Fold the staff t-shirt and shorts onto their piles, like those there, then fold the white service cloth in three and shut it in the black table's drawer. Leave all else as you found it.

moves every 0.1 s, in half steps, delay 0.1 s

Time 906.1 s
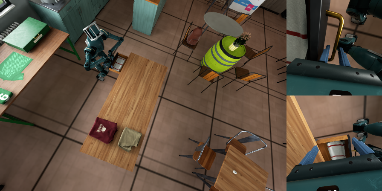C568 R422951542512599497408513536110e358892495 L422999619503600499406503535024e465933677

hold
hold
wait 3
L506500499
L515500495499502497500
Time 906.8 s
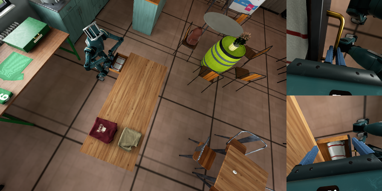C568 R422951542512599497408513536110e358892495 L422999619503600499406503534010e465933677

L534500488499502494500
L547500482496502491500
L555500481496502488500
L558500480496502488500
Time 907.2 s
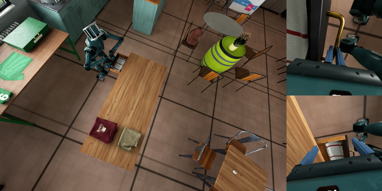C568 R422951542512599497408513536110e358892495 L428999617506600498406506534010e465932678

L558500480495502490500
L558500480493502488500
L558500480494502487500
L558500480495502485500
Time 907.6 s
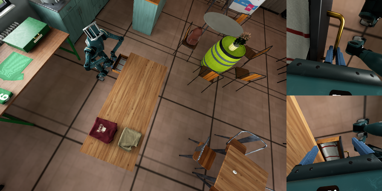C568 R422951542512599497408513536110e358892495 L439999613513599495407514534010e466930679

L558500480495502485500
L558498480494502487500
L558498480494502487500
L559498478495502485500
